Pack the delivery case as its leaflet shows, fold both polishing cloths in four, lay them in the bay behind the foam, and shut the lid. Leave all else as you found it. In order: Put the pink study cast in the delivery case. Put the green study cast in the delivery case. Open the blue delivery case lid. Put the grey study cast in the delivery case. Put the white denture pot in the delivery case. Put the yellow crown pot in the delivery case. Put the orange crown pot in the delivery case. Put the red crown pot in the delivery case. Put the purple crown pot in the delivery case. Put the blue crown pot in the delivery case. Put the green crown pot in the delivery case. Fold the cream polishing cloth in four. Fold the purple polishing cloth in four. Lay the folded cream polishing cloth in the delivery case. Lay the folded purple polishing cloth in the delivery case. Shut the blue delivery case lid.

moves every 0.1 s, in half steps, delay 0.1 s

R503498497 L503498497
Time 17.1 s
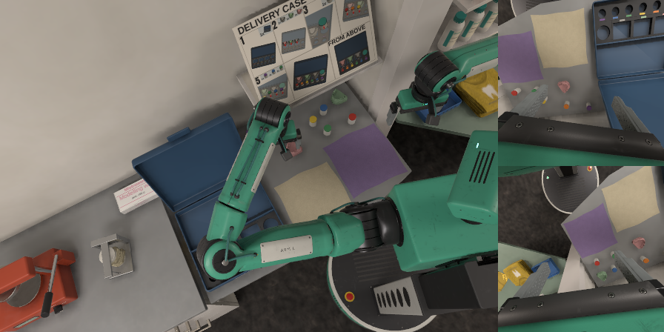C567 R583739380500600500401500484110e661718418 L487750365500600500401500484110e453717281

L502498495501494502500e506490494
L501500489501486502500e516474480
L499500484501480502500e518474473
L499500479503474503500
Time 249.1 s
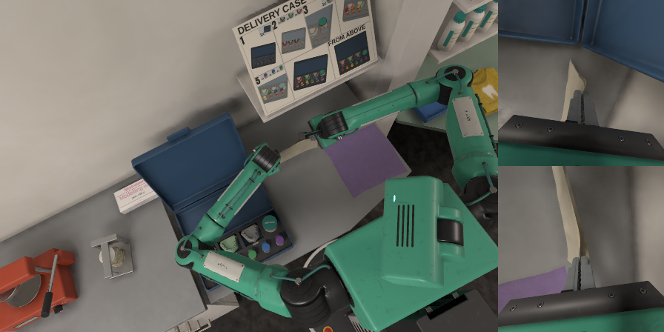C567 R517812403471592527458463583002e622750411 L476812383496592539459463583002e420776290

R516518473503500501500 L514518472503498501500
R516520473 L513520470
R515522471 L514520472
R515522471 L514520472
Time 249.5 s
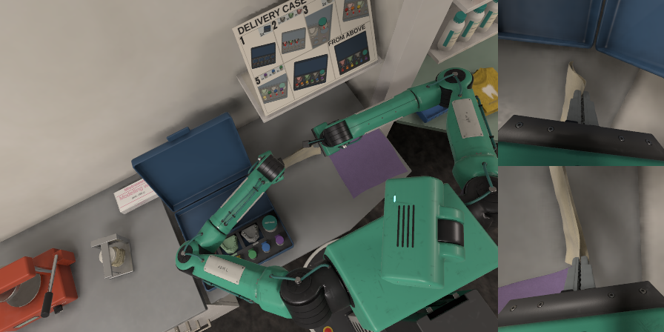C567 R520817397470591527459462583002e624754411 L479817377495591540459461582002e420779286

R515522471502502499500 L514522472501500502500
R515520471503500501500 L514520472503500501500
R516520473503500501500 L513520470503500501500
R517522471 L513520470503500501500
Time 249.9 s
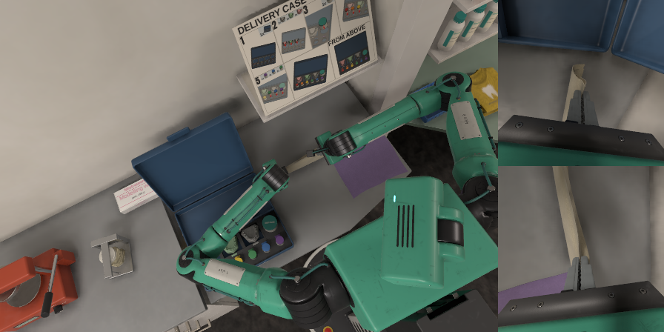C567 R522821392470591528459461582002e624757410 L481821371495591541459461582002e420781283

R515522471503500501500 L514522472
R516522473 L514522472503500501500
R516520473504500499500 L514522472
R516520473e497514497 L514520472501500502500
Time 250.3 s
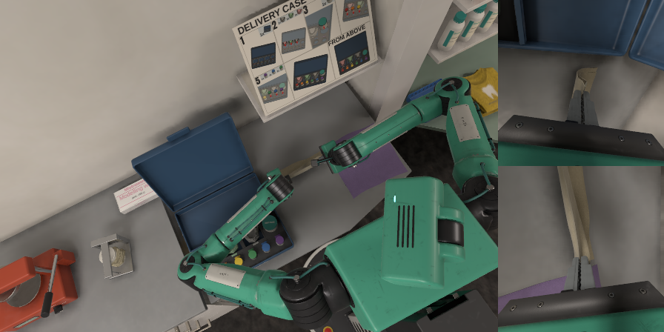C567 R526826386469590530459459582002e626761408 L484826365495590543459459581002e421783278

R515522471503500501500e499514496 L513520470501500504500
R514520472 L513520470503500503500
R515520471503500501500 L514520472
R515518471 L515520469503500501500
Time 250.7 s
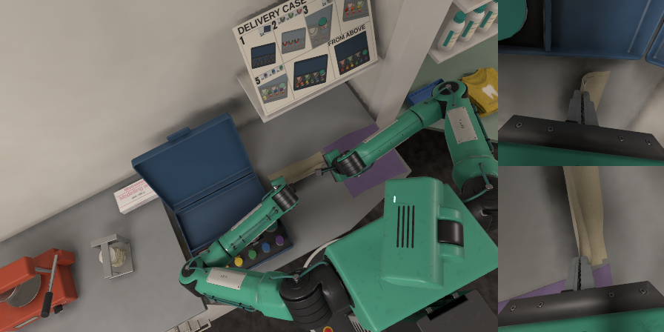C567 R529832379468589531460457581002e626766407 L488832359494589544460457581002e422787273

R515518471503500501500 L513520470e501506485
R515518471504502501500 L513520470503500501500
R516518473 L514518472
R514514478502500499500 L511512477501500502500
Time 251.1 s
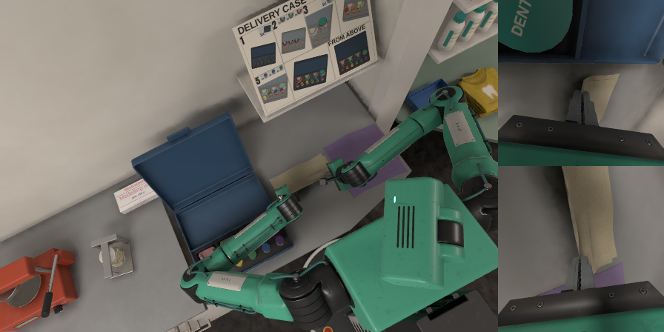C567 R532836373468589533460455580002e626771405 L491836352494589546460455580002e422789269

R509510484 L507508485
R506504492 L503504490501498502500
hold
hold
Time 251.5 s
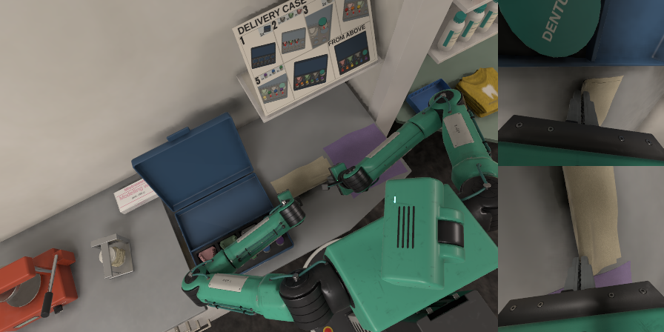C567 R533837371468589534460455580002e626772405 L491838350493588546460455580002e423790268

hold
R502496499501500502514 L502496499501500502514
R501496497501500502522 L502494499501500502522
R501496496 L503494497
R502494493 L504494494
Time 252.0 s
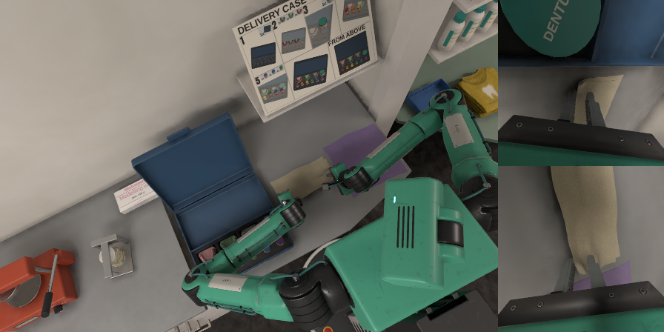C567 R533837371467588534460455580024e626773404 L492837350492588547460454580024e423790268

R505488483 L507492489
R509480476 L511488483
R511474477499500498500 L514482478
R515470482497500497507 L512476479500502500504
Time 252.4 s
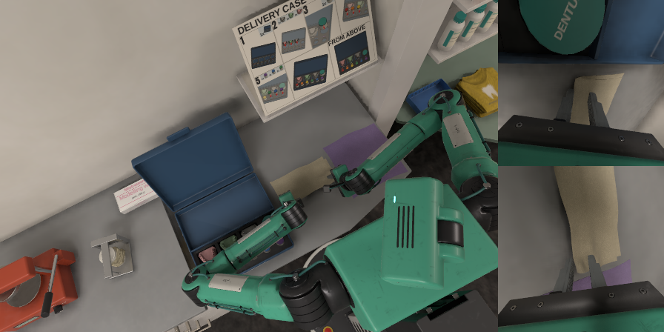C567 R534835368467588534460455580024e625773404 L493836348492588547460454580024e423790267

R520468491492500496500 L507474485495500498500
R523470500487500494506 L504474492490500495511
R527474510484500491500e531460510 L503472497487500494500
R531476517482500491506e539456510 L499470498485500493518
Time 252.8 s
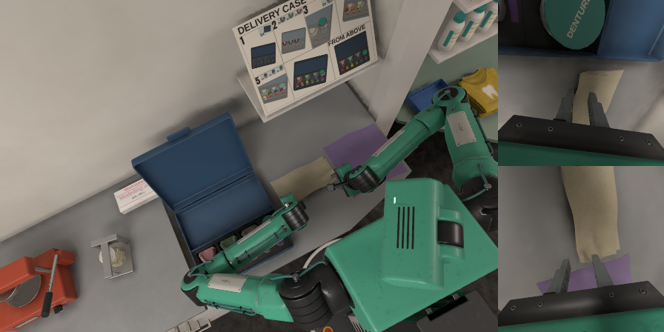C567 R538828366470591528459461582037e628769406 L494831345494590543460458581024e422789268

R533476529482502491500 L496470501482500491500
R535476534485500493503 L494470506482500491509
R529480534487500494500 L493474509487500494500
R522488526490500495500 L494482506492500496500
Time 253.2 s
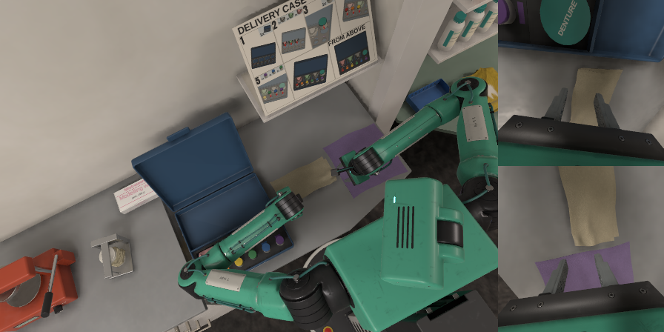C567 R545823372476596516457474587046e639760407 L493824346500595532457471586046e420785273

R511494513 L497488503495500498500
R503498503
hold
hold
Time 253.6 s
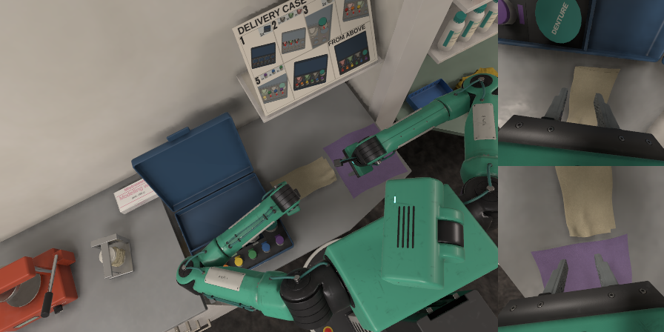C567 R548822376478597512456479588046e644756406 L492822347502596527457476587046e420784275

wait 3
R501500497
hold
hold
R501498497
hold
B500496500
B500484500
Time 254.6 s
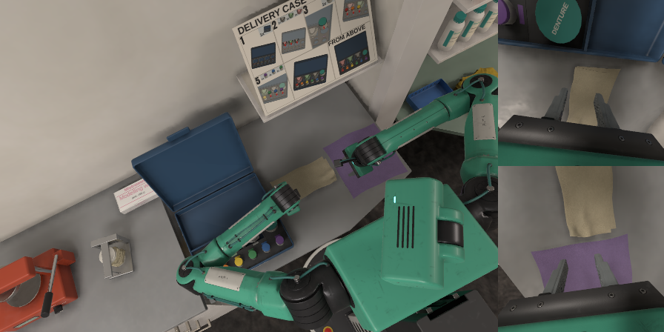C567 R548822376478597512456479588046e644757406 L492822347502596527457476587046e420784275

B500468499
B500457499
B499452499
B499455498
